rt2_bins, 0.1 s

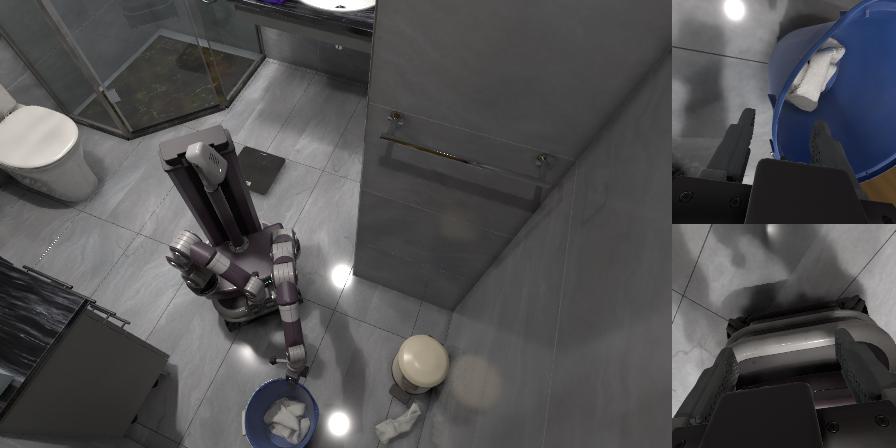R 286 14 388, 0 0 -100, 0 -100 0, 94. L 587 40 305, 20 -17 -97, 71 -65 26, 55. Camera 878 92 1950, -46 19 -87, 39 92 0

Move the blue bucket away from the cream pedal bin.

0 128 128 128 128 128 128 0 129 129 127 129 129 124 107
